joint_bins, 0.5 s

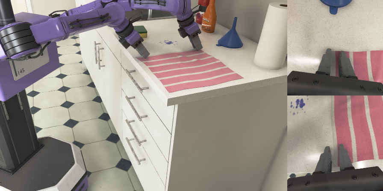R joints 117 -3 81 71 86 65 8, 536 206 929, 39 46 -80, 77 -64 0, 21. L joints 118 31 62 49 -60 -93 -97, 715 386 928, 38 32 -87, 65 -76 1, 21. Torso joints 538. Camera 920 -716 1360, -32 78 -54, 92 40 3

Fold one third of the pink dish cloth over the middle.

128 128 128 128 128 128 128 36 128 127 128 126 128 127 128 36 128
